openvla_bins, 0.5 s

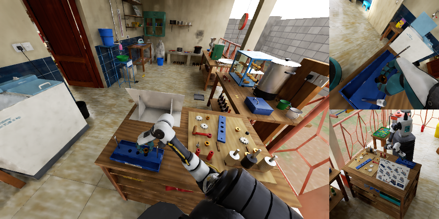R -104 227 609, -2 80 59, -100 0 -4, 24, tips 16 26 125, 23 65 126, 6 67 125, -10 43 56, -22 42 51. Base. Head -40 36. Camera 1432, 3 -79 -62

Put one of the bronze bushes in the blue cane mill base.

128 129 129 128 128 128 25 128 128 128 128 128 128 128 128 128 128 128 128 128 128 128 128 128 128 128 128
